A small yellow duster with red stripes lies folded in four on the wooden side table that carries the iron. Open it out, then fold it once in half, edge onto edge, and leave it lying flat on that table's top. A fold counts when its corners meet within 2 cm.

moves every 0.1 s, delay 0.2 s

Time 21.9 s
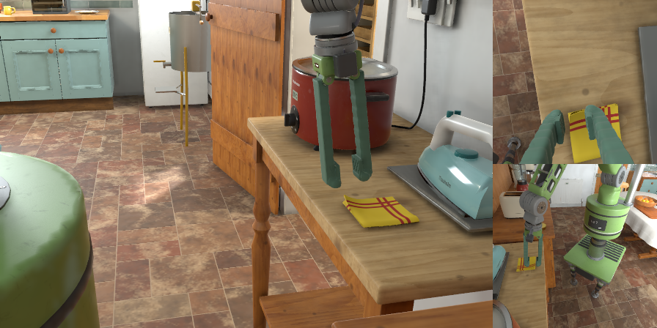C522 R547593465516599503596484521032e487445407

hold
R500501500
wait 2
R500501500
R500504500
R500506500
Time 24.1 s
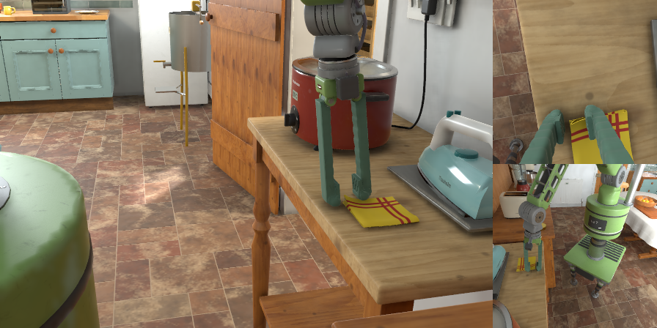C522 R547601465512599502597488521032e490452410

R499498501499500506500
hold
hold
R500500501501500500467
hold
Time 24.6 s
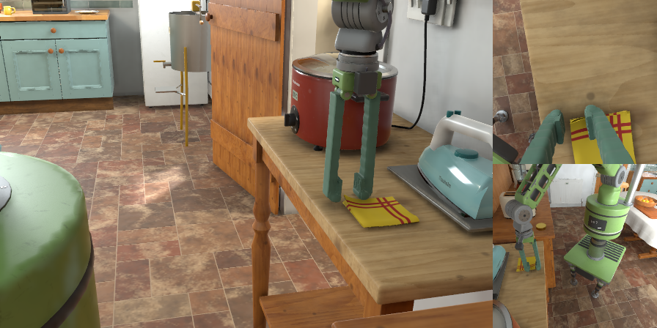C522 R547600465500600500598500521032e495457410

R500500500500500500500
hold
hold
hold
hold
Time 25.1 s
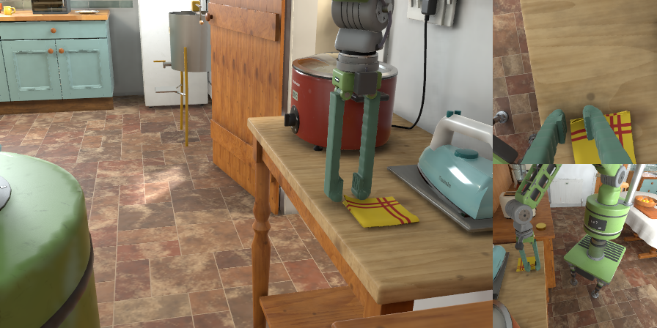C522 R547600465500600500598500521023e495457410

hold
hold
hold
hold
hold
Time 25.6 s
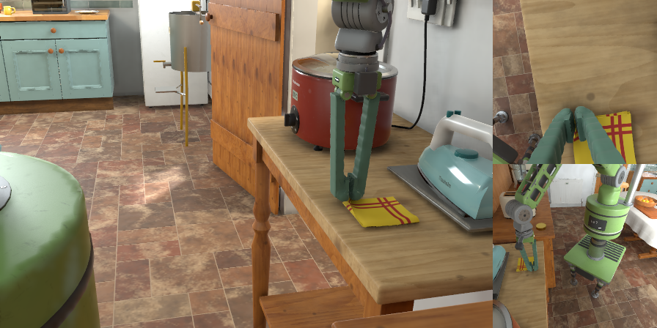C522 R547600465500600500598500521001e495457410

hold
hold
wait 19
R501491496500510500500
R502483491500521500500
R503481489500524500500
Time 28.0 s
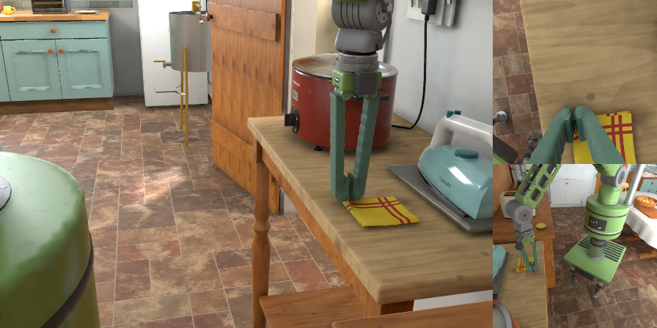C522 R547600465500600500598500519001e495457410

R503483489500524501500
R503485490500524501500
R503487489499524501500
R503488489499523500500
R504490490500523500500
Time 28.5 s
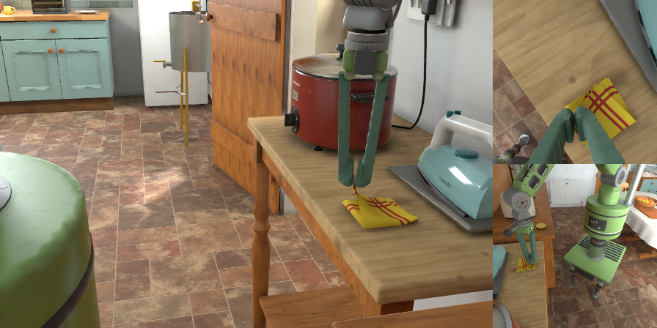C522 R549590459500600501596500473001e494450405

R503491489500524500500
R503493488499524501500
R504493488499523501500
R504494488500523500500
R503495487500524500500
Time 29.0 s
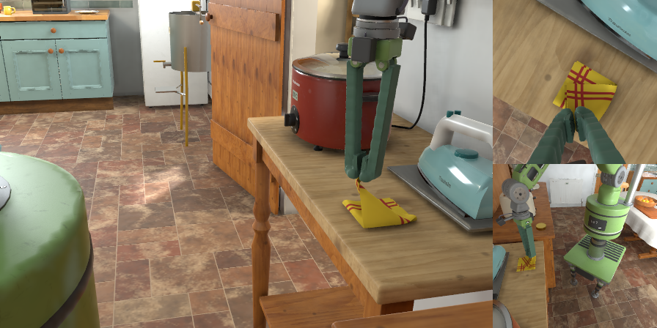C522 R551585453500600500574500433001e494445401

R503496486500524500500
R504496485500523500500
R503497483499523500500
R503498482499524500500
R503499483500524500500
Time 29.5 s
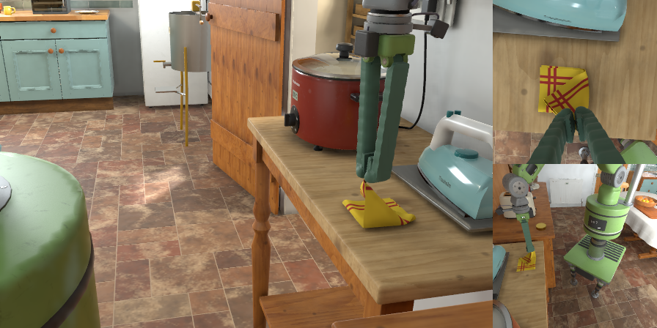C522 R553582445500600500537500407001e494441396

R503500483500523500500
R503502483500523500500
R503504483500524500500
R502504483500524500500
R502505484499523500500
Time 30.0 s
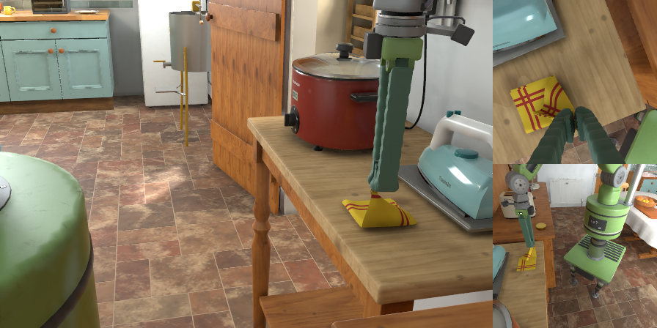C522 R555582436500600500491500400001e495438391

R502507485499523500500
R502509486500524500500
R502508486500524500500
R501509487500523500500
R501511488500523500500
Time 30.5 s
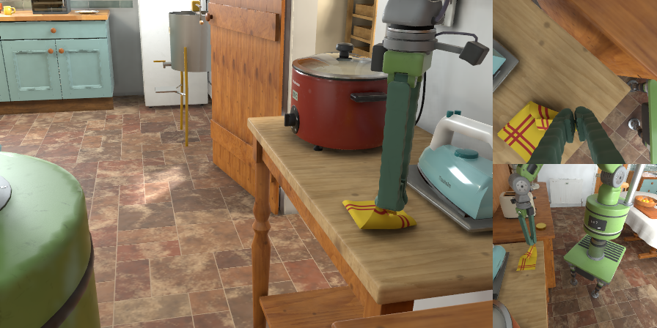C522 R556586427500600500448500415001e497438387

R501512489500524500500
R500513489500524500500
R500515489500523500500
R499516489500523500500
R499517488500524500500
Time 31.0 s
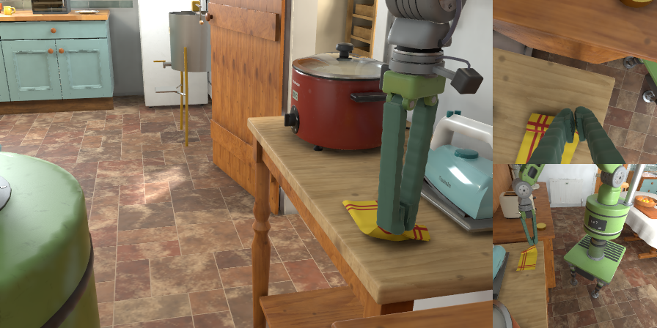C522 R557593420500600500415500447001e500439385

R499518488500522499500
R499512493500513499500
R500503499500504500500
R500499500
R500500500
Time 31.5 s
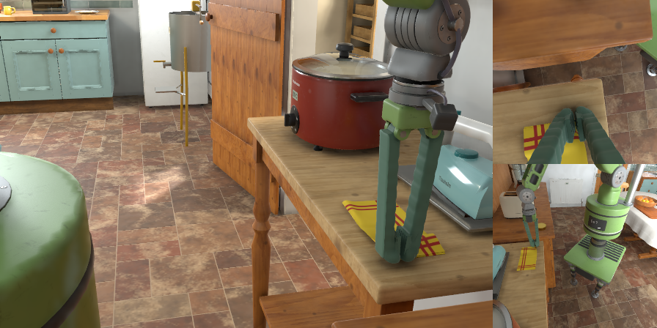C522 R556601415500600501402500479001e504443384

hold
hold
hold
R500500500500500500526
hold
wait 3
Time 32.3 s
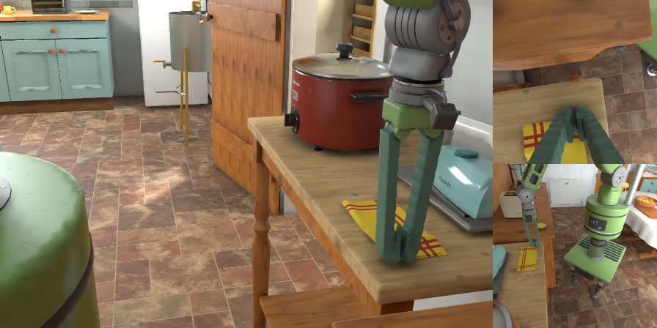C522 R556601415500600500402500479001e504443384

hold
hold
hold
R500499500
R499491504
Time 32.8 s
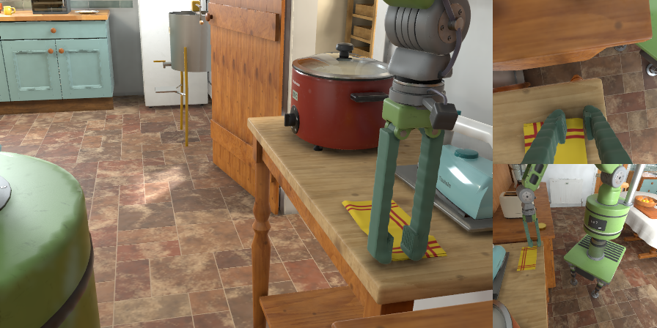C522 R556601415500600500402500479027e504443384

R498481509
R498480513
R498485515
R500492518
R502496520
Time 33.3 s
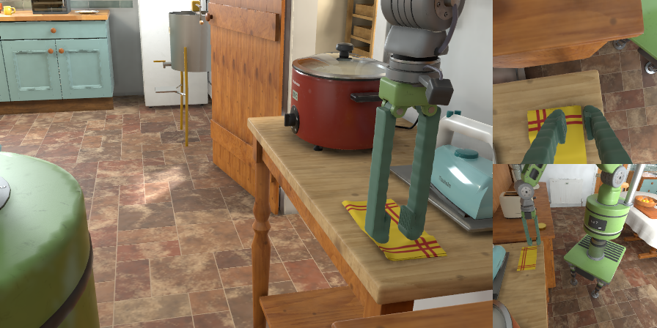C522 R555593420500600501402501479027e501439385

R507498524
R512498527
R516499531
R519499533
R523500537
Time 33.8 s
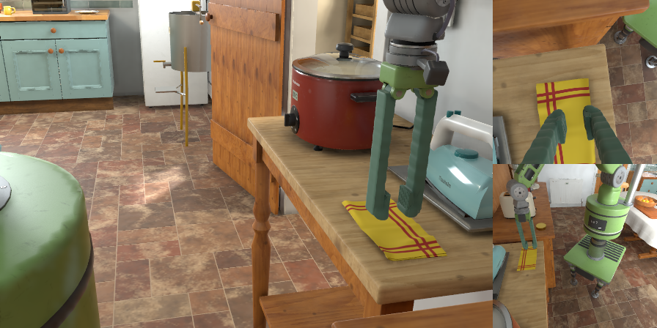C522 R559591433500600500402500479027e500443391

R525500538
R517501526
R506500510
hold
hold
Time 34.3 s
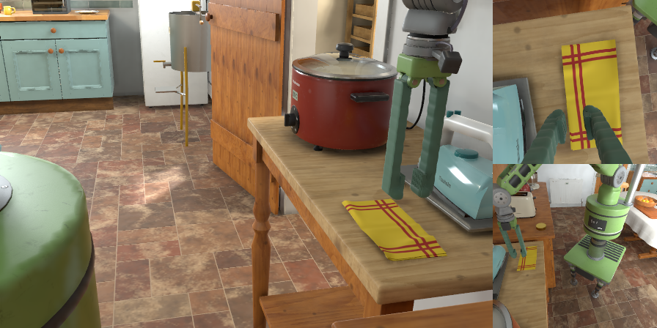C522 R569591450499600499402499479027e505458399

hold
hold
R499512498500502500500
R499525497500504500500
R500525497500504500500
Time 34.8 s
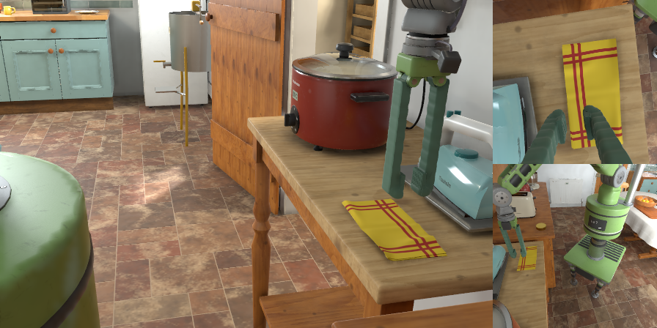C522 R569591450500600501402500479027e504457399

R500517499
R499511499
R500508500
R500504500
R500502500500500500495
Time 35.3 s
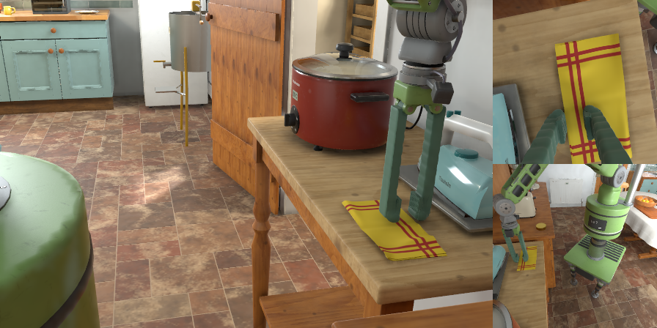C522 R569602449500600500401500484027e507463401

R499502500
R498502500500500500490
R497502500
R496502499500500499485
R496502499
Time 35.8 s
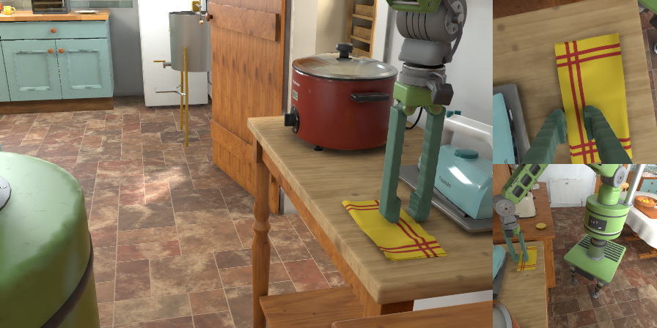C522 R568602449500600500401500484026e507463401

R497502500500500500492
R498503500
R497502499500500500495
R496502499
R496502500
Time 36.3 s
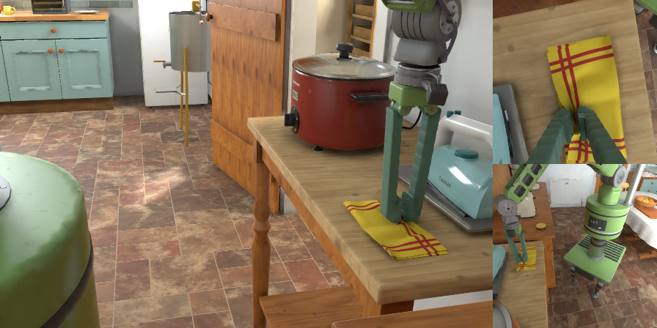C522 R567602449500600500401500484006e506462401

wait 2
R499502499
hold
R499501499
R497495499
R495487499
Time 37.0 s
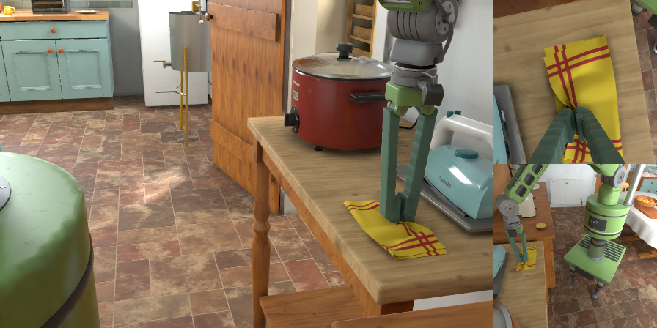C522 R566602449500600501401501484000e505460401

R494482499500499500500
R495483499
R497490500
hold
hold
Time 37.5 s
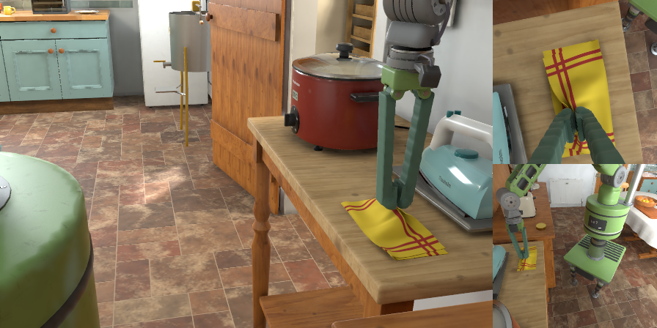C522 R563595448501600501401501483000e503455399

hold
R491491499500498500500
R481482498500497500500
R476482497500498500500
R475487496499498501500
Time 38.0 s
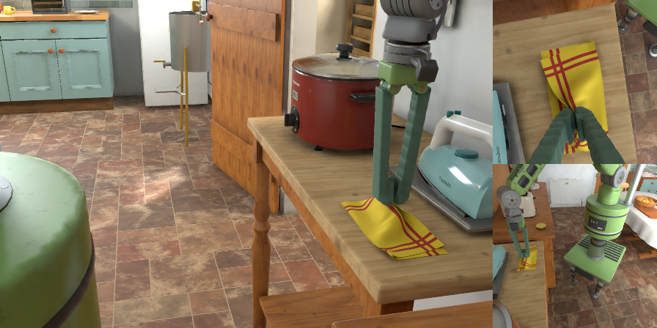C522 R560592448500600501402501481000e501452399

R474492496499499501500
R472495495
R472501495
R473507496
R474512496
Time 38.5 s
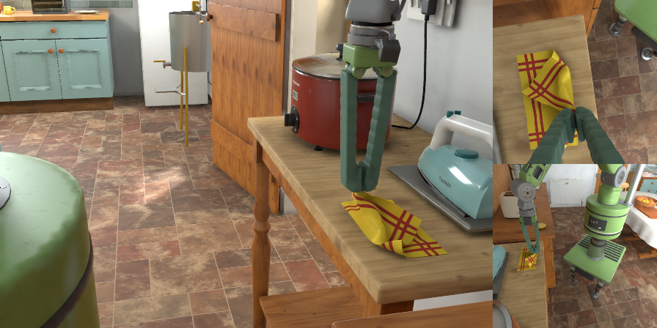C522 R545586445501600500402501479000e493440397

R475515496
R478518496
R482521496
R485524497
R488524498
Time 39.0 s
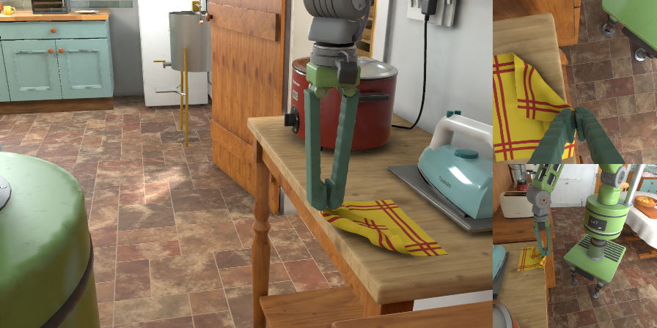C522 R532595443500600500402500479000e488438398

R493515499
R498505499
hold
hold
hold
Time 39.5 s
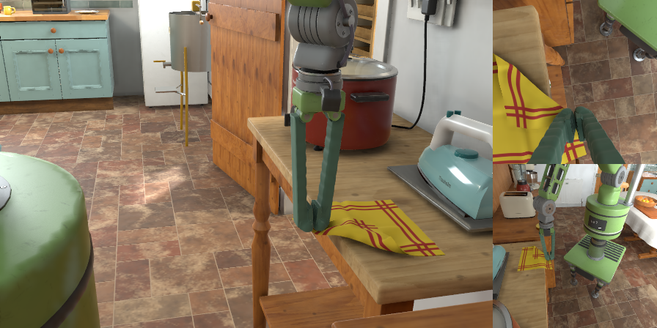C522 R528603442500600500402500479000e489441402

hold
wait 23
R497500500
R495500499500500500522
R496500499
hold
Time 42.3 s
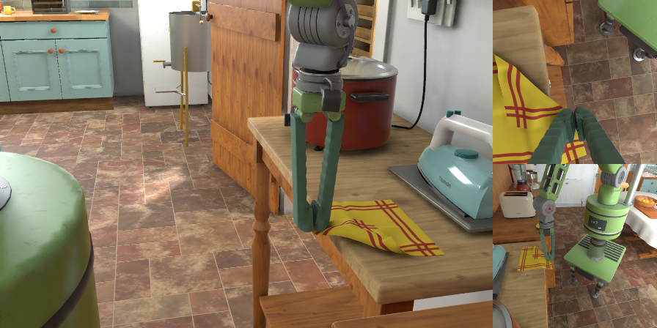C522 R527603442500600500402500479000e489441402

hold
hold
hold
hold
hold
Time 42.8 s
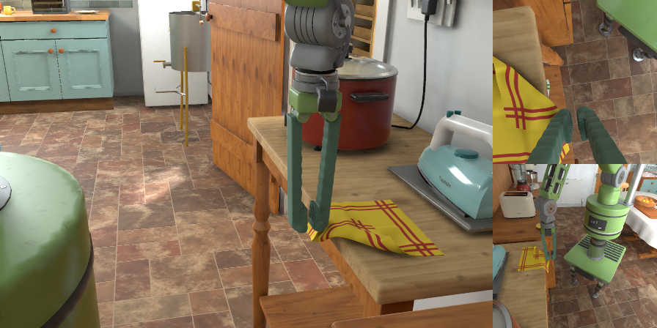C522 R526603441500600500402500479012e488441402

R500498500500500500510
R499487500
R498477500500500500513
R500479500
R504487499500500500509
